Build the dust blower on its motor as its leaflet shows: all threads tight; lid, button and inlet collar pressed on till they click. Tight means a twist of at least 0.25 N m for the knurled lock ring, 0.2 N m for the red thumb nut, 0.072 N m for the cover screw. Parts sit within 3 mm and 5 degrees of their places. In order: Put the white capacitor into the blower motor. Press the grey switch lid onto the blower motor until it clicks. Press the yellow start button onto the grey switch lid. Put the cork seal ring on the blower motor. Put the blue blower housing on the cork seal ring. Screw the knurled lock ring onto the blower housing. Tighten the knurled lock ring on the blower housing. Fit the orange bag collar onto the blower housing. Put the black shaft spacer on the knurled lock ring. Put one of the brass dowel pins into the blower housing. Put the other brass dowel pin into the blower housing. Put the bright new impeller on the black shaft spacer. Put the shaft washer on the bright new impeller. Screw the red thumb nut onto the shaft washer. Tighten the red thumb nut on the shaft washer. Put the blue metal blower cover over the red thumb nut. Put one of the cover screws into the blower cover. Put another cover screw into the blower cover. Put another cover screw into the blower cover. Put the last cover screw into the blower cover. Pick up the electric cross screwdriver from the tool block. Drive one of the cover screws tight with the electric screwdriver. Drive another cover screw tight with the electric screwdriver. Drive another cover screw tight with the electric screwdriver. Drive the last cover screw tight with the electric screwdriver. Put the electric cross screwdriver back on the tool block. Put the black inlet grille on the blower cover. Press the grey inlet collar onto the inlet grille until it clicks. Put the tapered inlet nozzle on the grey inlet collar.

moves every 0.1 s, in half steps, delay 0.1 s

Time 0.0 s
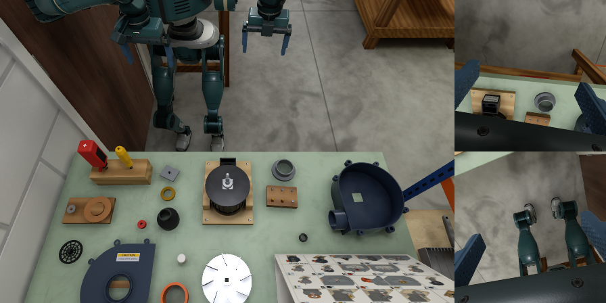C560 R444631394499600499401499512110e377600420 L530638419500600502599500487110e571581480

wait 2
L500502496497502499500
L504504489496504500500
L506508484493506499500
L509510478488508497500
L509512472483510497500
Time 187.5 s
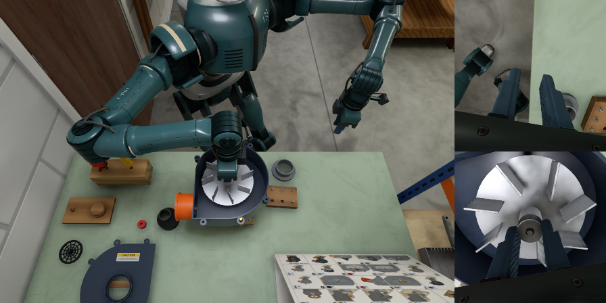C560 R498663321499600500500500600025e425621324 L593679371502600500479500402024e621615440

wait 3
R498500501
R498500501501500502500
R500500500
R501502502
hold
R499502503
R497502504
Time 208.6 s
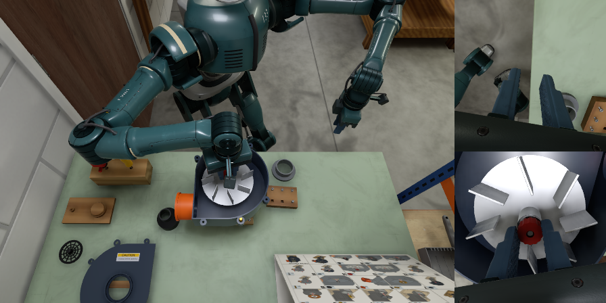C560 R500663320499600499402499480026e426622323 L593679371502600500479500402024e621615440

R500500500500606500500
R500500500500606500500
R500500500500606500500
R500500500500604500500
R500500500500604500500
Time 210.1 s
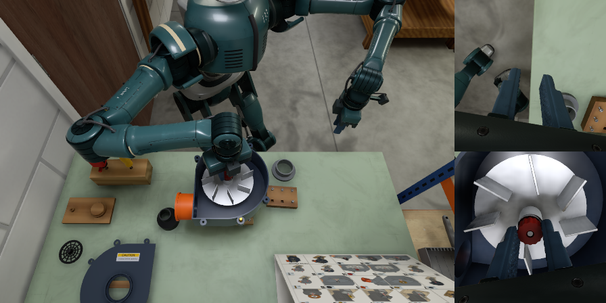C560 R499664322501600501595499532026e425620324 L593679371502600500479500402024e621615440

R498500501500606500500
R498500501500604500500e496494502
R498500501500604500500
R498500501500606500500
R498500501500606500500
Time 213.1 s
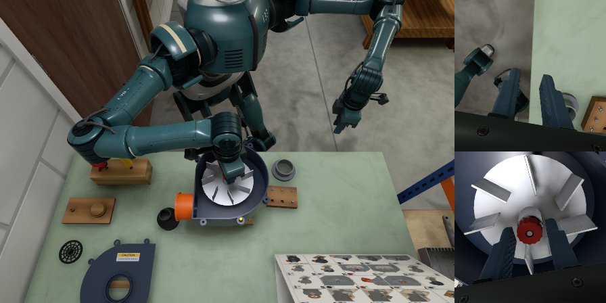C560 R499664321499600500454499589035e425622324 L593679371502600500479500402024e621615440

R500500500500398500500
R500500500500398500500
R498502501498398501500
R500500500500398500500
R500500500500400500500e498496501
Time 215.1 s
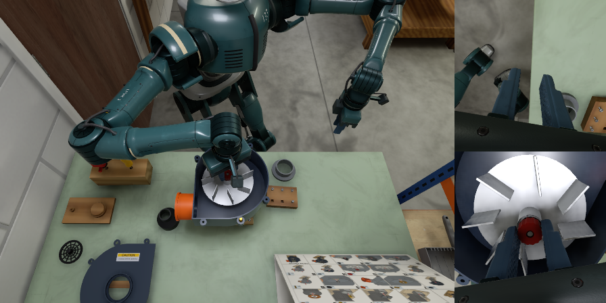C560 R500664320500600499408500461026e425623324 L593679371502600500479500402024e621615440

R500498500500606500500
R500498500500604500500
R500498500500604500500
R500498500500604500500e498492501
R500498500500606500500
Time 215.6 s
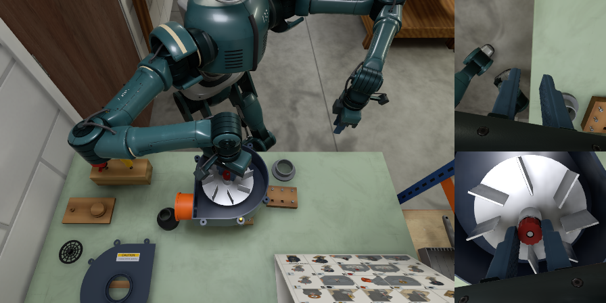C560 R499664320499600500418500557026e425622324 L593679371502600500479500402024e621615440

R500498500500606500500
R498498501500604500500
R498498501500606500500
R498498501502606499500
R498498501502606499500e501492502
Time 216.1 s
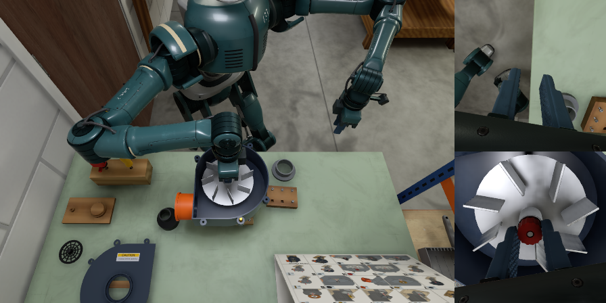C560 R498664321500600500505500600026e425621324 L593679371502600500479500402024e621615440

R498500501501606502500
R498500501501604502500
R498500501500604500500
R498500501502606499500
R498500501502604499500
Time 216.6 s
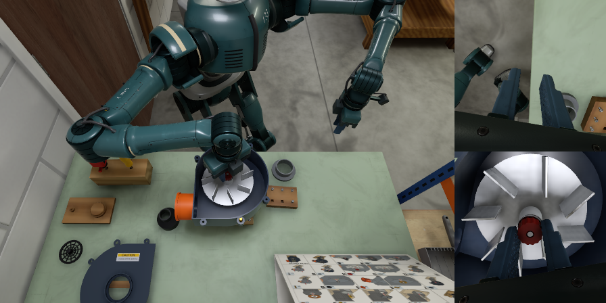C560 R499664322501600501587499550026e425621324 L593679371502600500479500402024e621615440

R498500501500604500500e496492502
R498500501500604500500
R498500501502606499500
R499500503502606499500
R499500503500604500500
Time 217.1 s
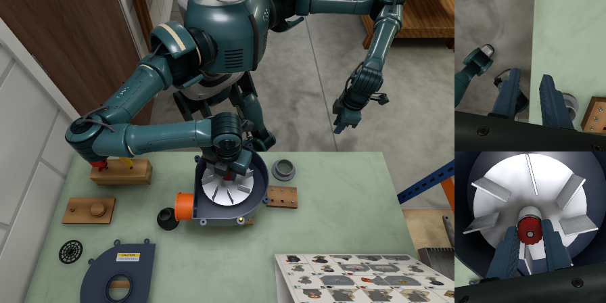C560 R500664323501600500588499453026e425620324 L593679371502600500479500402024e621615440

R501500502500604500500
R501500502500598500500e498492501
R501498502500562500500
hold
hold
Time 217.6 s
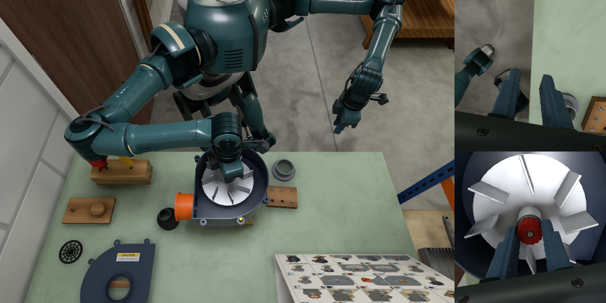C560 R501664322501600499530499405026e425619324 L593679371502600500479500402024e621615440

hold
R500500500502484499514
R500500500502462499509
R500500500500434500500
R500500500500410500500
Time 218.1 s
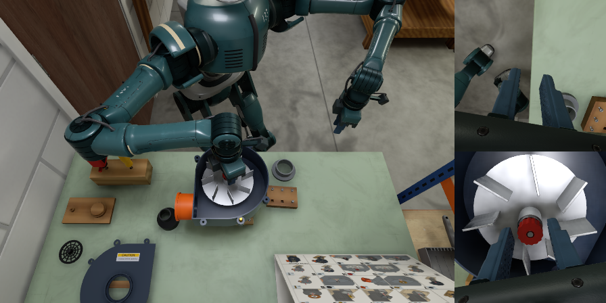C560 R501664322501600500549499413035e425619324 L593679371502600500479500402024e621615440

R500500500500400500500
R498500501500398500500
R498500501500398500500e498498501
R501500502500398500500
R501500502500398500500
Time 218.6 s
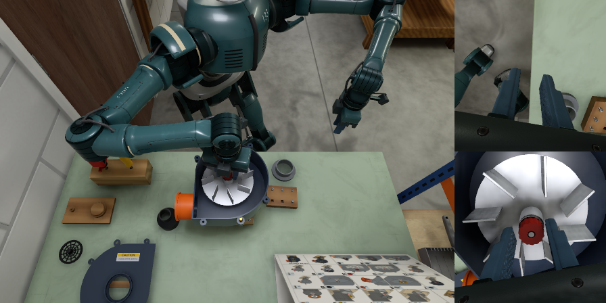C560 R499664323501600501599499489035e425620324 L593679371502600500479500402024e621615440

R500500500500396500500
R500500500499398498500
R500500500499400498500e496500502
R499500498500398500500
R499500498500398500500
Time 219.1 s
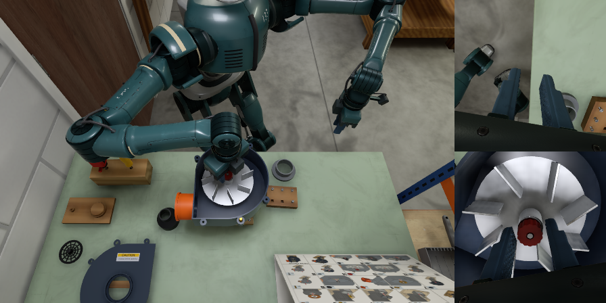C560 R498664322500600501564499577035e425621324 L593679371502600500479500402024e621615440

R500500500500398500500
R500500500500398500500e500498500
R502500499500398500500
R500500500500398500500
R500500500500398500500
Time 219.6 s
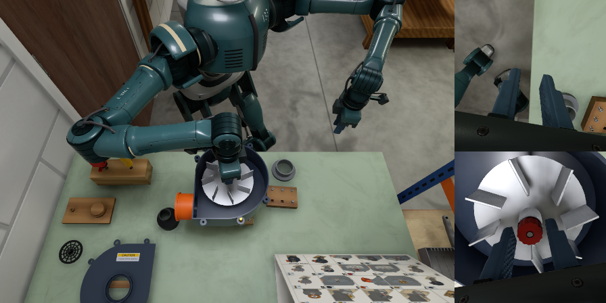C560 R498664321499600501472499596035e425621324 L593679371502600500479500402024e621614440

R499500498500398500500
R500500500500398500500e498496501
R500500500500398500500
R500500500500398500500
R500502500500398500500
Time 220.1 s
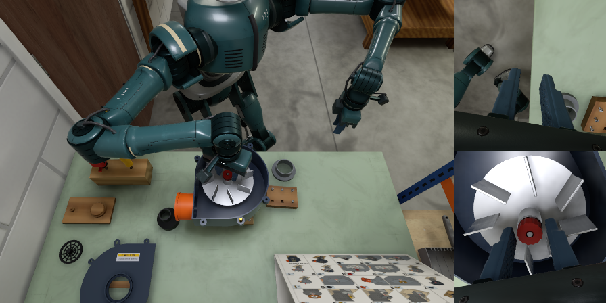C560 R499664320499600500405499531035e425621324 L593679371502600500479500402024e621615440

R500500500500398500500
R500498500500398500500
R502498499500398500500
R502500499500406500500e500498500
R500502500500442500500
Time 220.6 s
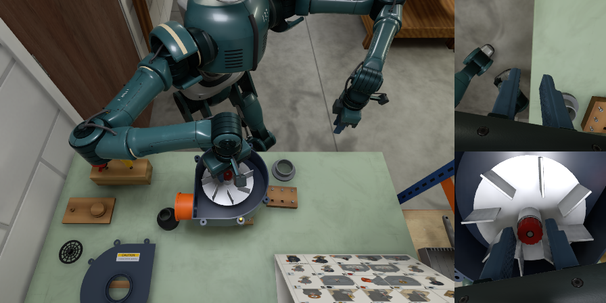C560 R501664320500600499421499438035e426623323 L593679371502600500479500402024e621615440

hold
R500500500500498500500
R500500500500500500480
hold
hold
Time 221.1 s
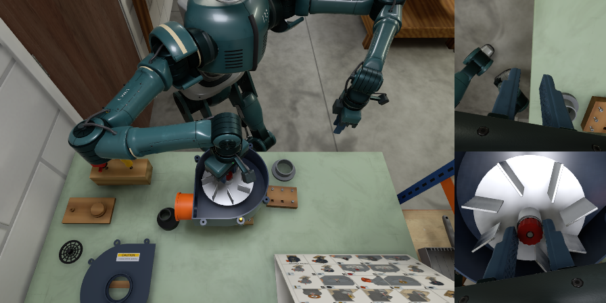C560 R501664321500600499433499426028e426622324 L593679371502600500479500402024e621615440

hold
R499500498500508500500
R499500498500546500500
R497500499500586500500
R497500499500602500500
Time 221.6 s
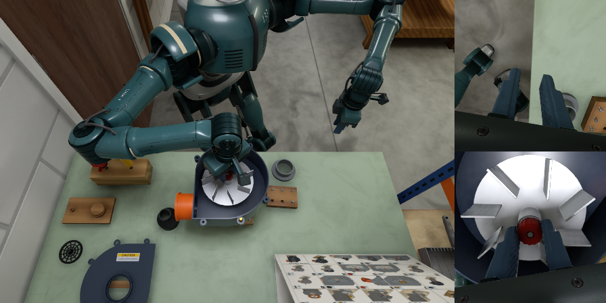C560 R501664320500600499417499444027e425622324 L593679371502600500479500402024e621615440

R499500498500604500500e498496501
R500500500500606500500
R498500501500606500500
R498500501500604500500
R498500501500604500500e496494502
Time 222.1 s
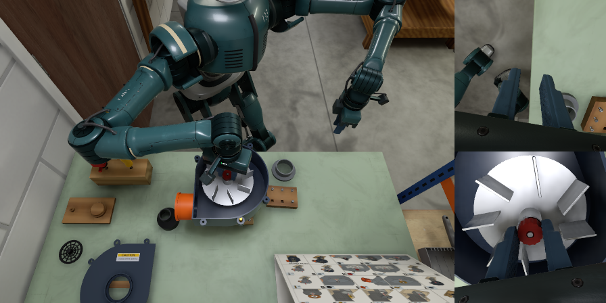C560 R499664320499600500408499540027e425622324 L593679371502600500479500402024e621615440

R498500501500604500500
R498500501500606500500
R498500501500606500500
R499500503500604500500
R499500503500606500500e496494502
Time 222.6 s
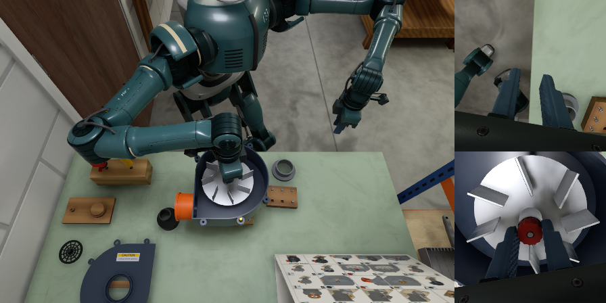C560 R498664321499600501484499599027e425622324 L593679371502600500479500402024e621614440

R498500501500606500500
R498500501500604500500
R498500501500606500500
R498500501500604500500
R499500503500604500500e496492502
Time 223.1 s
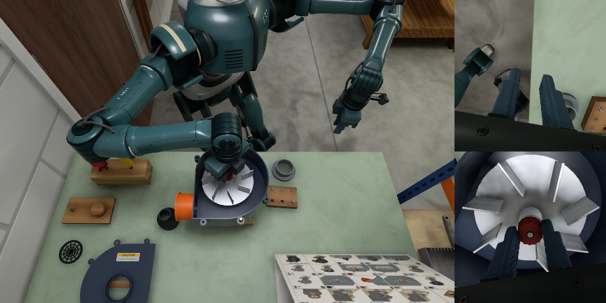C560 R498664322500600501575499566027e425621324 L593679371502600500479500402024e621615440

R498500501500606500500
R500500500500606500500
R498500501502606499500
R499500503502604499500
R499500503500604500500
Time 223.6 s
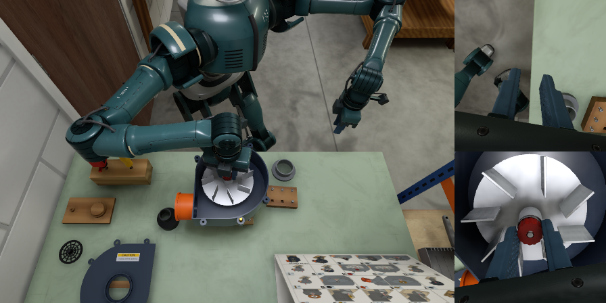C560 R500664323501600500596499472027e425620324 L593679371502600500479500402024e621615440

R498500501500604500500e496492502
R498500501500606500500
R498502501500598500500
R498502501500560500500
hold
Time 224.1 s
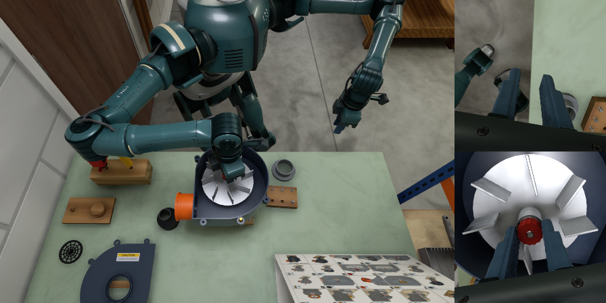C560 R501664322501600499532499405027e425619324 L593679371502600500479500402024e621615440

hold
hold
R500500500500482500514
R500500500500462500508
R500500500500432500500
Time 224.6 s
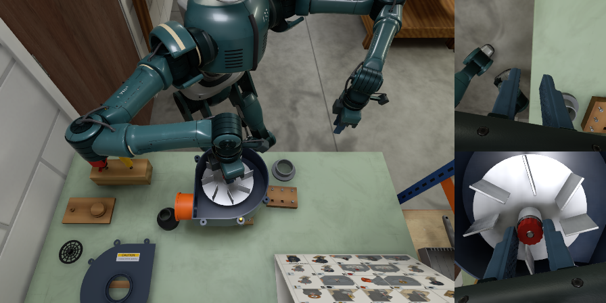C560 R501664322501600500539499408034e425619324 L593679371502600500479500402024e621615440

R500500500500404500500
R500500500500394500500e498498501
R500500500500392500500
R500500500500392500500
R500500500500392500500
